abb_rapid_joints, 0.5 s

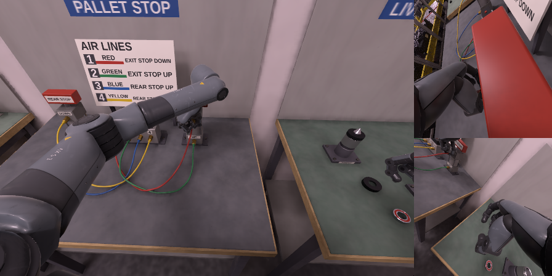R joints 6 39 28 138 66 -109 0, 431 -345 271, 0 1 -100, 90 44 1, 15, tips 17 24 108, 26 68 109, 6 44 75, -13 40 67. L joints 66 38 -57 71 67 -112 161, 653 208 136, 14 -24 -96, 49 -83 28, 0, tips 16 -36 106, 25 -55 109, 6 -44 65, -13 -41 57. Torso joints 709. Base. Head 14 44. Camera 128 20 618, 70 17 -69, 24 -97 0
T_ROB_R: MoveAbsJ [5.6,38.8,27.9,138.2,65.7,-108.5,-0.3], vmax, fine, tool0;
T_ROB_R: g_MoveTo 15.0;
T_ROB_R: Set_thumb [17.3,24.4,107.7];
T_ROB_R: Set_index [25.9,68.4,108.9];
T_ROB_R: Set_middle [5.6,43.6,74.9];
T_ROB_R: Set_ring [-13.1,40.1,66.8];
T_ROB_L: MoveAbsJ [65.9,37.5,-57.1,70.9,66.9,-111.8,161.2], vmax, fine, tool0;
T_ROB_L: g_MoveTo 0.0;
T_ROB_L: Set_thumb [16.2,-35.7,106.5];
T_ROB_L: Set_index [24.7,-55.0,108.9];
T_ROB_L: Set_middle [5.6,-44.1,64.7];
T_ROB_L: Set_ring [-13.4,-41.4,57.3];
Set_torso [708.7];
Set_base [0.0,0.0,0.0];
Set_head [13.9,43.9];

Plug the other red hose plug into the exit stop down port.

T_ROB_R: MoveAbsJ [5.7,38.9,27.6,137.7,65.5,-108.3,-0.5], vmax, fine, tool0;
T_ROB_R: g_MoveTo 15.2;
T_ROB_R: Set_thumb [17.3,24.2,107.7];
T_ROB_R: Set_index [25.8,68.5,108.9];
T_ROB_R: Set_middle [5.6,43.6,75.0];
T_ROB_R: Set_ring [-13.2,40.1,67.1];
T_ROB_L: MoveAbsJ [67.6,35.5,-57.9,66.2,66.3,-110.7,159.0], vmax, fine, tool0;
T_ROB_L: Set_thumb [20.0,-48.8,99.8];
T_ROB_L: Set_index [23.7,-39.9,99.6];
T_ROB_L: Set_middle [5.6,-45.0,63.7];
T_ROB_L: Set_ring [-13.4,-42.4,56.3];
Set_base [0.1,0.0,0.0];
Set_head [13.8,43.9];
